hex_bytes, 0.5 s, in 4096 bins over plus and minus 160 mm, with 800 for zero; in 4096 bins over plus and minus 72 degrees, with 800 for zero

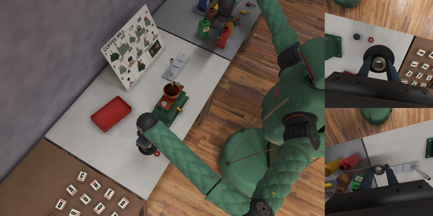R 358 1142 1159, 0 100 0, -51 0 -86, 34. L -13 1196 512, 0 100 0, -51 0 -86, 39. Camera 1384, 4 86 51, 100 -4 0

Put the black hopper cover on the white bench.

8038057FE800800800FEF84B9F9AF7800800800B4F
